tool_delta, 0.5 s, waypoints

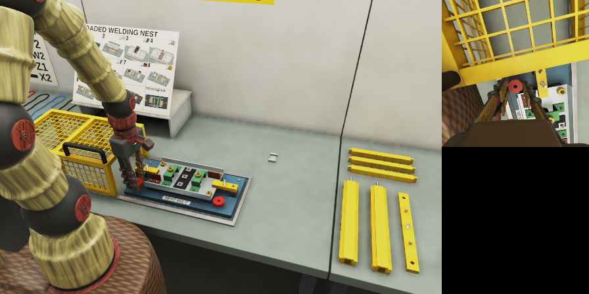R -278 729 815, 1 100 1, 47 -1 88, 32. Camera 1603, -1 60 80, 100 2 0

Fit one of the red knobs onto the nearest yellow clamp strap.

R504538447500501442492
